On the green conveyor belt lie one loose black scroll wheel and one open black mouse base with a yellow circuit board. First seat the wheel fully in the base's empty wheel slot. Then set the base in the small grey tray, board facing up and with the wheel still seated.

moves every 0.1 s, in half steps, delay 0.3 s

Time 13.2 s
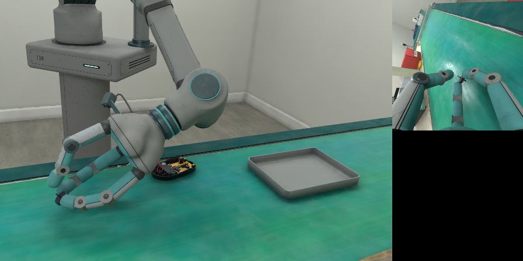C523 R457581370424551460546586521022t500479679i519511679m482510679e460498486

hold
Ri496500498
hold
hold
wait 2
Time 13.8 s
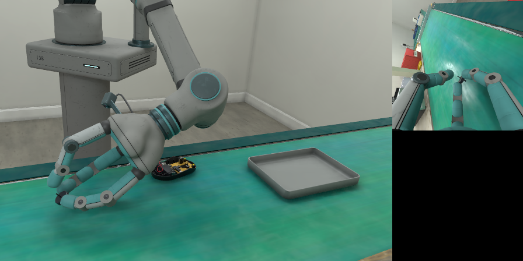C523 R457581370424551460546586521022t500479679i518510679m482510679e460498486

R506502502501502498500m504500498
R509500505500506496500
R512496507498508495500i495500498
R515496510498510493500
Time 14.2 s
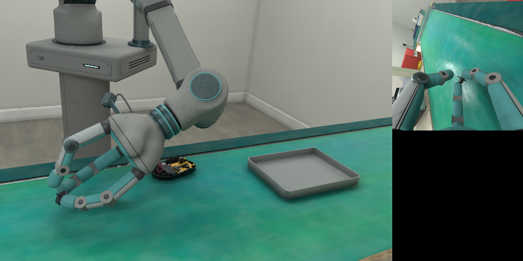C523 R457581370424551460546586521022t500479679i518510679m482510679e460498486

R519494512499512491500
R520492514499514491500
R521492517498516489500m505499498
R521492517498516489500
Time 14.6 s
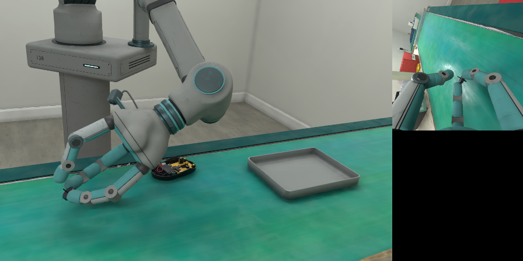C523 R458579372424554464552584517022t500479679i518511679m481511679e461497486

R519490516498516489500
R521494517500516489500i496499499
R523492518497516490500
R523492518497516490500
